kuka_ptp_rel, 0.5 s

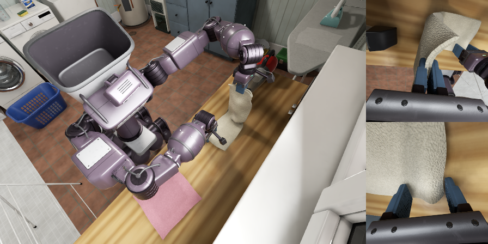R joints 130 28 -80 94 -87 74 -86, 619 181 20, 0 21 -98, 0 -98 -21, 60. L joints 151 100 -95 106 115 -96 38, 659 365 208, 0 -11 -99, 0 -99 11, 6. Torso joints 78. Camera 879 -204 820, -43 37 -82, 76 64 -11

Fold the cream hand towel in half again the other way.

L: PTP_REL {A1 -2.90, A2 3.85, A3 2.16, A4 -4.09, A5 15.25, A6 7.51, A7 -6.06}
L: GRIP(4.6)
